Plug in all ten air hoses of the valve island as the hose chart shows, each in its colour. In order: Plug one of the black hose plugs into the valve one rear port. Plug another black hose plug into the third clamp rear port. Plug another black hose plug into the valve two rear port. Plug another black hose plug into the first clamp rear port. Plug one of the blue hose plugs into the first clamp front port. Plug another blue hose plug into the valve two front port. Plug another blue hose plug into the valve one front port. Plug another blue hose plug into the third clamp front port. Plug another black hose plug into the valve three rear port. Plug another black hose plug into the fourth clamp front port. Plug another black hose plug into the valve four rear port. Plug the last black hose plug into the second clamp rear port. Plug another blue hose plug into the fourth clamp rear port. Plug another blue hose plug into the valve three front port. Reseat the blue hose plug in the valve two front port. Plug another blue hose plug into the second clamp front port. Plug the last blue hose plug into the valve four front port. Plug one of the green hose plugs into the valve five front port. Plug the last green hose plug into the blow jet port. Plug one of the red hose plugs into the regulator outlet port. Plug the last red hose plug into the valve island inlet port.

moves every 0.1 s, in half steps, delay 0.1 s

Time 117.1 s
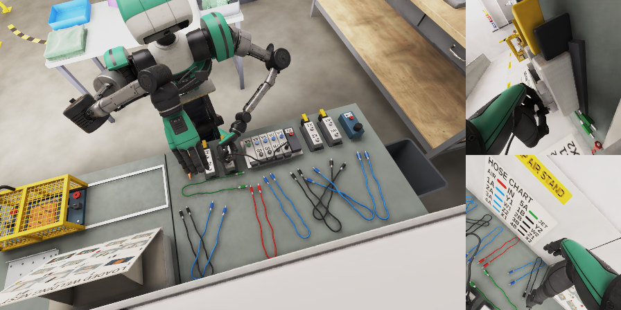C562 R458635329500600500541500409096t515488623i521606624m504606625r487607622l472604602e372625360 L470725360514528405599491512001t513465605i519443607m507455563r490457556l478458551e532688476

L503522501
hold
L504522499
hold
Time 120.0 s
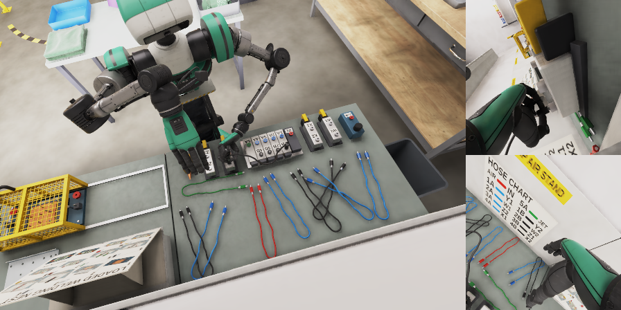C562 R458635329500600500541500409096t515488623i521606624m504606625r487607622l472604602e372625360 L470725360511529405599501512001t515465605i519443608m507455563r490457556l478458551e531689478

L503508501
L504514499
L504518499
L504522499
L504522499
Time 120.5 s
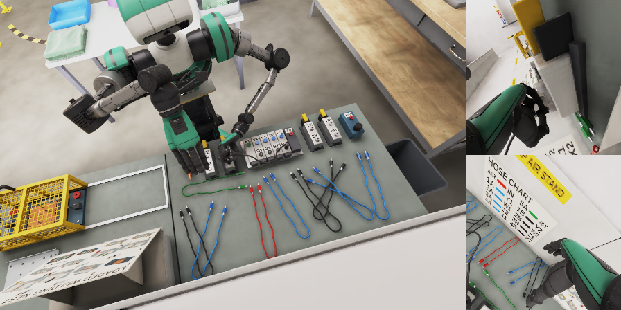C562 R458635329500600500541500409096t515488623i521606624m504606625r487607622l472604602e372625360 L470726360511528405599501512001t514465605i519442608m507455563r490457556l478458551e531690478

L504518499
L504520499
L504522499
L506524501
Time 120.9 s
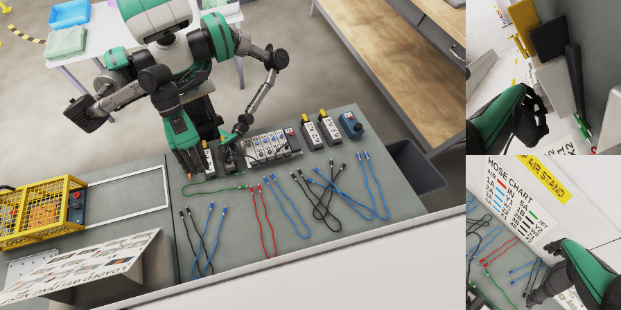C562 R458634329500600500542499409096t515488623i521606624m504606625r487607622l472604602e372625360 L470727360511528405599502512001t513465605i519443607m507455563r490457556l478458551e531690478

L504524499502498499500
hold
hold
hold
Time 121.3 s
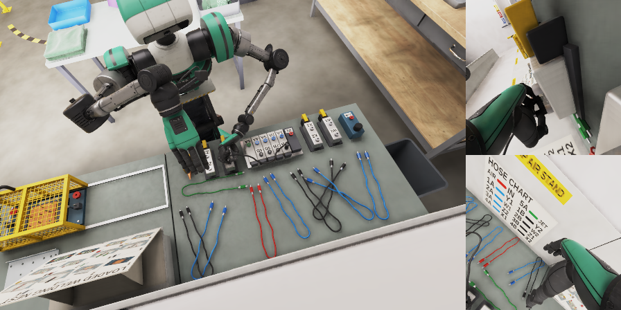C562 R458635329500600500541499409096t515488623i521606624m504606625r487607622l472604602e372625360 L470727360511528405599502512001t513465605i519442607m507455563r490457556l478458551e530691478

L504518499
L504514499
L504508499
L504502499
L504498499
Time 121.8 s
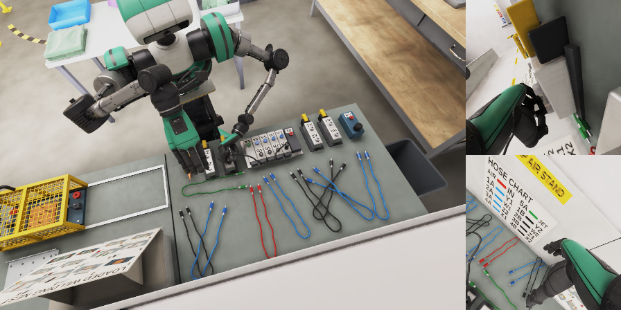C562 R458635329500600500541500409096t515488623i521606624m504606625r487607622l472604602e372625360 L470727360511529405599502512001t513465605i519442608m507455563r490457556l478458551e531690478

L504492499
L504488499
L504486499
L502486499
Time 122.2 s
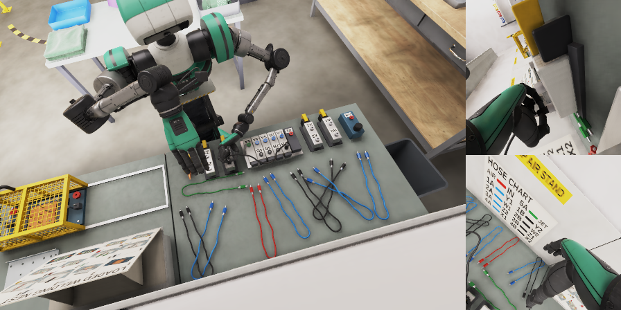C562 R458635329500600500541500409096t515488623i521606624m504606625r487607622l472604602e372625360 L471726360512529405599501513002t516465605i519442608m507455563r490457556l478458551e531689478

hold
hold
hold
hold
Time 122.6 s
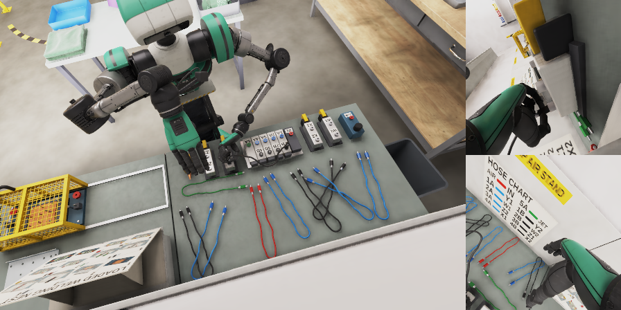C562 R458635329500600500541500409096t515488623i521606624m504606625r487607622l472604602e372625360 L471725360512529405599501513002t517465606i519442608m507455563r490457556l478458551e531689478

hold
L500490500t501487493i502514492
Lt500495498i500506498
Lt500501500i501500500
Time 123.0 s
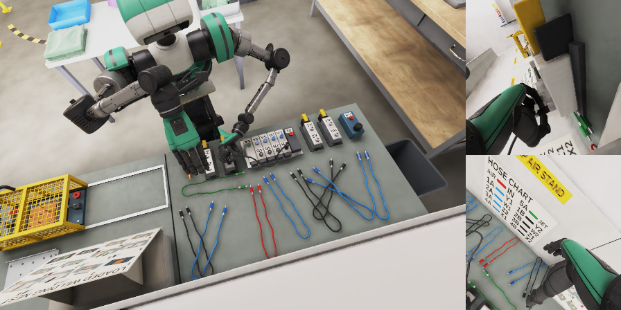C562 R458635329500600500542500409096t515488623i521606624m504606625r487607622l472604602e372625360 L471726360512529405599501513002t517465606i518442608m507455563r490457556l478458551e531689478

L501490502t500501500i501499500
L499490513t500502499i501498499
L497490524t499502500i500498499
L497486531t500505500i500495499m500500501r500501501l500500501
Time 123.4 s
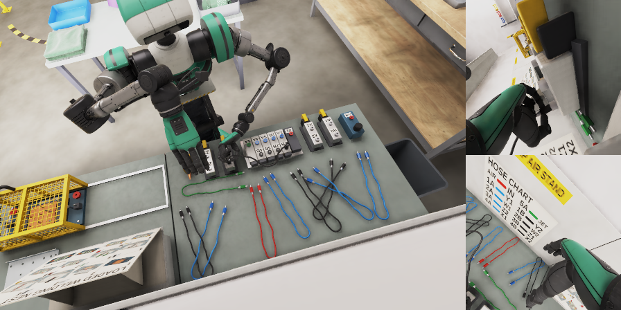C562 R458635329500600500541500409096t515488623i521606624m504606625r487607622l472604602e372625360 L471724362512528405599501512005t517467606i519439609m507455563r490457556l478458551e532688480

L496482529t500505501i499494500m500501505r500502504l500502504
L497476524t500503501i498496500m500501506r500501503l500501503
L498474521t500501500m500500506r500502506l501502505
L498472518m499500506r500501504l500500503
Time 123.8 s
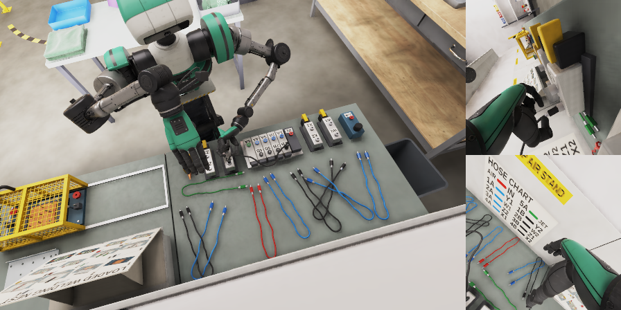C562 R458635329500600500541500409096t515488623i521606624m504606625r487607622l472604602e372625360 L470720367512528405599501512012t517472607i518434608m507456568r490458559l478460554e533685485

L497470514m499500505r500500504l500500503
L498468511m500501504r500499503l500500502
L498468508m500500502r500500502
L501480504r500500502l501501502
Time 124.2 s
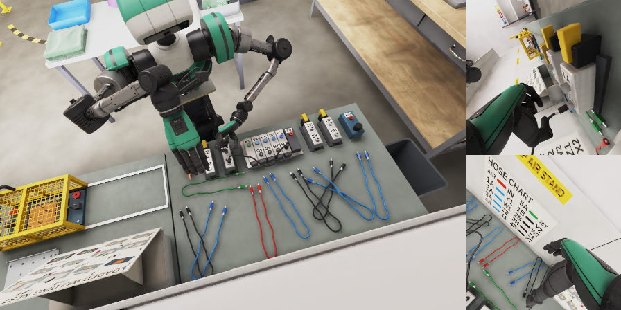C562 R458635329500600500541500409096t515488623i521606624m504606625r487607622l472604602e372625360 L470714370512529405599501512012t517472606i517434608m506456573r490459563l478460557e534682486

Lr500501501
L500500500r500501501
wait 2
Rm500499500
Ri498500500m500485500r500492501l500499501
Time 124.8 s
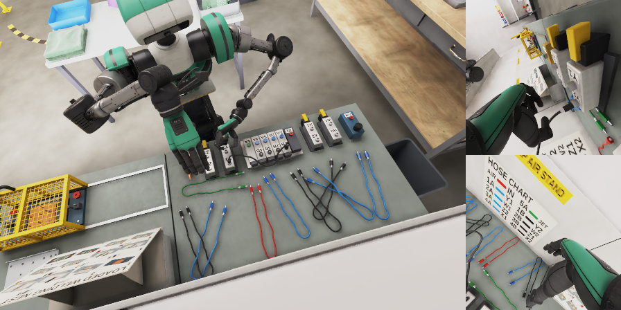C562 R458635329500600500541500409096t515488623i521606624m504606625r487607622l472604602e372625360 L470712370512529405599501512012t517472606i517434608m506456574r490460566l479461559e535681487

Ri496500500m500453485r500462496l502480507
Ri495500500m501444465r502437471l505448498
Rm502457453r502445450l507437472
Ri498500500m502481463r502472451l505457452
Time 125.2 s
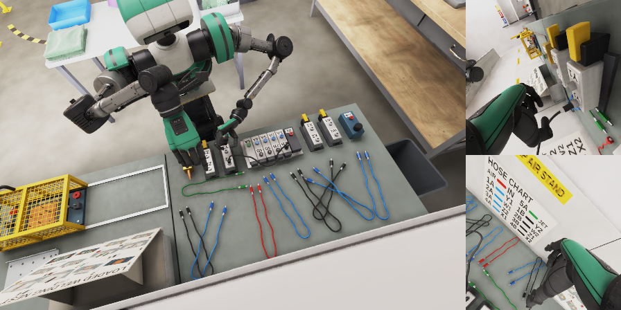C562 R458635329500600500541500409076t515488623i517605624m505554602r488554607l475567608e372625360 L470712370512529405599501512012t517472606i517434608m506456574r490460566l479461559e535681487

Rr501494471l503484462
Rl500501482
Rr500501497l500501495
R499506506502496499500t500505501i499495501r500501499l500501496 L502498506
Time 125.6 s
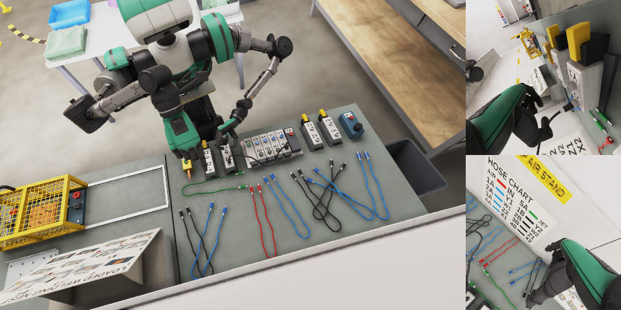C562 R458635329500600500541500409072t515488623i516605624m506543575r490540567l478539562e372625360 L470712370512529405599501512012t517472606i517434608m506456574r490460566l479461559e535681487

R497518517504490495500t500511501i499489501 L510494518502504499500
R495534528508482490500t500512501i500489501 L518490533504506499500
R493546539511476488500t500511499i500488496 L528484547507508500500
R492554545514472485500t500510494i500487488 L530484554507508500500
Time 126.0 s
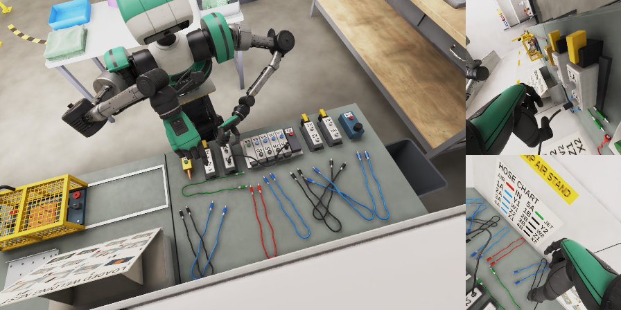C562 R458641334506600505551501414052t515500624i515592625m506543575r490541567l478539559e366630358 L473710376508531405600501509012t517472606i517434608m506456574r490460566l479461559e537672491

R493558549516470484500t500512487i501486483 L534482556507510500500
R494558551516470484500t500512484i501489487 L534484556507510500500
R494558551516468484500t501510487i502490493 L536484555507510500500
R494556548516468484500t501512493i501490498 L534486556509510499500
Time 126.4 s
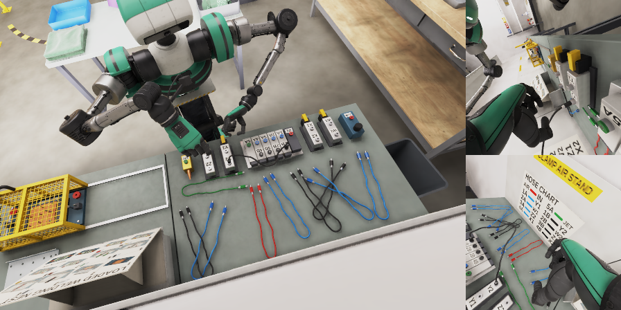C562 R457652344514598516568503427029t516515609i516575608m506543575r490541567l478539559e356641357 L480707387502536407600500502012t517472606i517434608m506456574r490460566l479461559e538653500

R493556546516470484500t501510498 L534484556509510499500e479424544
R494552543514472485500t501511499i500495500 L532486553507510500500
R494546541511474488500t500503500i500499500 L529486545506508501500
R496540532509480489500t500499499i501496499m500500498r500500498l501500499 L523492537506506501500
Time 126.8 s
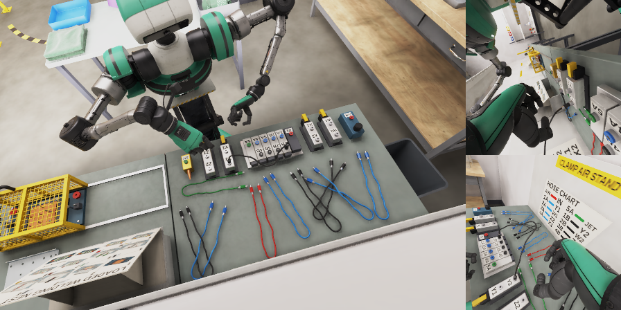C562 R455663354519594528582501442013t517527606i517568608m506543575r490541567l478539559e348651359 L486704398496540409600500496012t517472606i517434608m506456574r490460566l479461559e533639508

R499528523507486493500t500496500i500498500m500500499r500500499l501500500 L517494525504504499500
R501518512505492497500t500502500i500498500 L509496516
R501506504503496498500m500500501r500500501l500500501
L501498502500502500500
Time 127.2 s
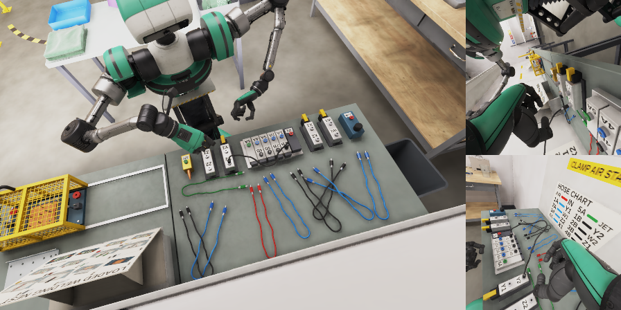C562 R455667357520592533586500448013t517526606i517566607m506543574r490540566l479539559e345654359 L488704402495542410600500494012t517472606i517434608m506456574r490460566l479461559e531634510

Rt501503499i501495499m500501500r500500499l500500499
R500500500t501508497i502490496m500500497r500500497l500500497
Rt501500500i500499500m500501500r500499500l501500500
Rt500499501i499504501m500500501r500500501l500500501
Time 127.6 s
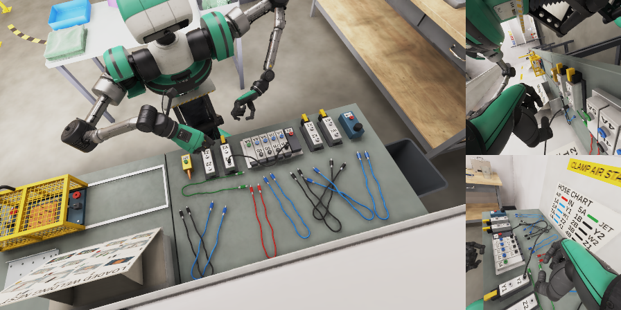C562 R455667357521592533585500448005t518532605i519559605m506544572r490540564l479539558e345654359 L488704402494542410600500493012t517472606i517434608m506456574r490460566l479461559e531634510

hold
Rl500500501 B500503499
B501509498
B502517497
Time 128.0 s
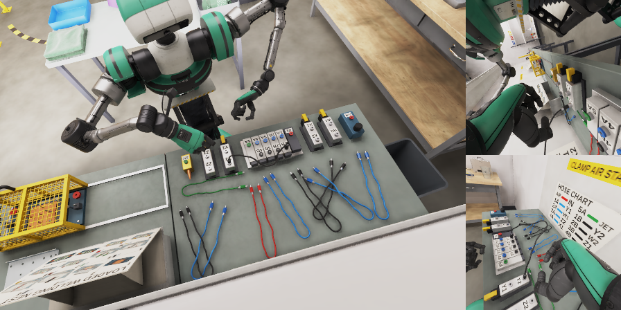C562 R456667357521592534585500448010t517529606i517565607m506544574r490540566l479539560e346654360 L488703402494542410600500493012t517472606i517434608m506456574r490460566l479461559e532634510

B502524496
B502531494
B503537493
B504542492
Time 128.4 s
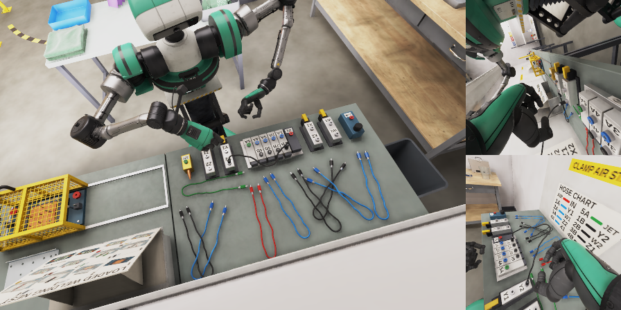C562 R466667361521592533585500447010t517529606i517565607m506544574r490540566l479539560e356654365 L499703405493542410600500492012t517472606i517434608m506456574r490460566l479461559e544634512

B505548491
B505553489
B506557488
B506560488
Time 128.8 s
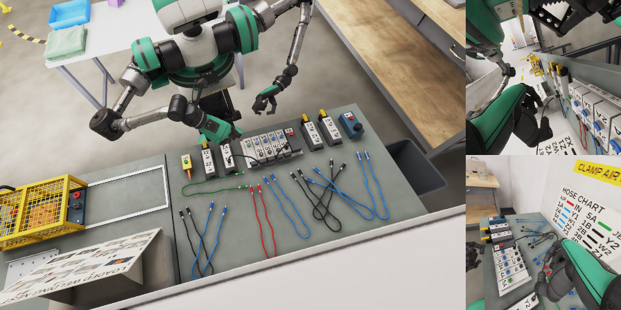C562 R482667366522592533583500444010t517529606i517565607m506544574r490540566l479539560e373654373 L517704409490542410599500489012t517472606i517434608m506456574r490460566l479461559e565634515

B506564488
R500500500 B506566487
B507567487
B507567487
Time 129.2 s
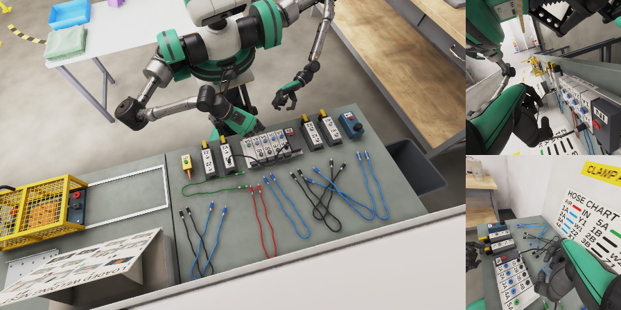C562 R504667372523592532581500441010t517529606i517565607m506544574r490540566l479539560e394654383 L540703414487542410599500485012t517472606i517434608m506456574r490460566l479461559e592634518

B506567487
B506565487
B506564488
B506561488
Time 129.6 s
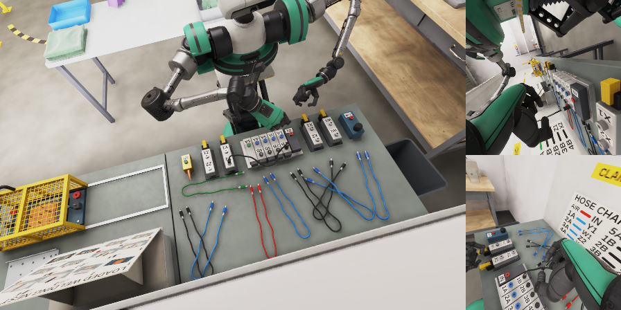C562 R526667377524592531579500438010t517529606i517565607m506544574r490540566l479539560e417654392 L564704418484542411598500482012t517472606i517434608m506456574r490460566l479461559e619634520

B506558489
B505553490
B505548491
B504543491
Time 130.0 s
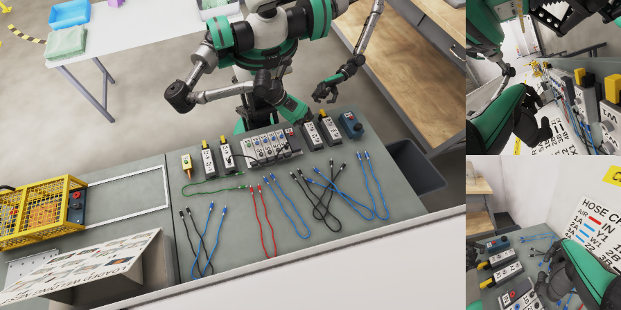C562 R545667381525592530577500436010t517529606i517565607m506544574r490540566l479539560e436654399 L584704420481542411598500479012t517472606i517434608m506456574r490460566l479461559e641634521

B504537492
B502531494
B502524496
B501517497
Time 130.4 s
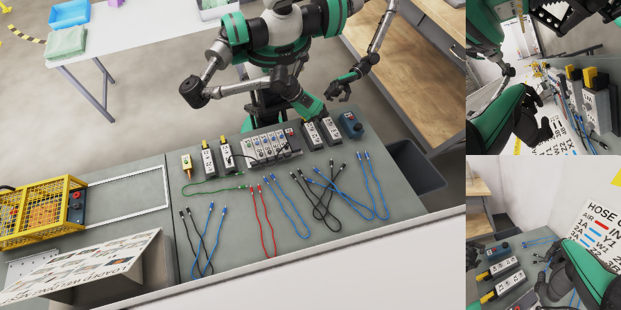C562 R556667383526592530576500435010t517529606i517565607m506544574r490540566l479539560e447654403 L595704422479542412597500477012t517472606i517434608m506456574r490460566l479461559e655634521

B501509498
hold
hold
hold
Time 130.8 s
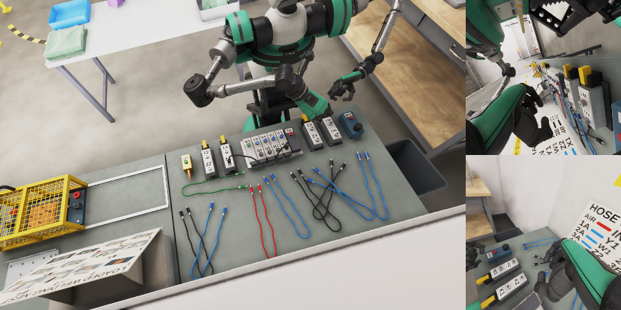C562 R557667383526592530576500435010t517529606i517565607m506544574r490540566l479539560e449654404 L597704422479542412597500477012t517472606i517434608m506456574r490460566l479461559e657634521

hold
hold
hold
hold
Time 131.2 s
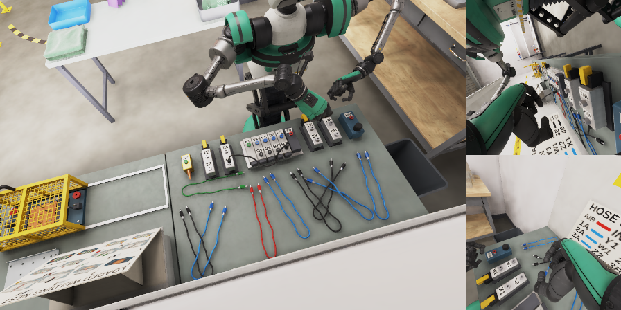C562 R557667383526592530576500435010t517529606i517565607m506544574r490540566l479539560e449654404 L597704422479542412597500477012t517472606i517434608m506456574r490460566l479461559e657634521

hold
R501500502
R507502507504500499500
R518508519514498495500
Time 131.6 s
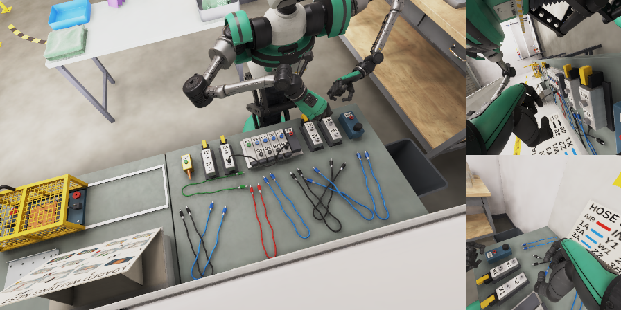C562 R558667384526592530576500435010t517529606i517565607m506544574r490540566l479539560e449654403 L597704422479542412597500477012t517472606i517434608m506456574r490460566l479461559e657634521

R533516533524498493500e511506495
R546522549536498489500e517506493
R558524562547498487500e522508490
R565528576560500485500e528516488
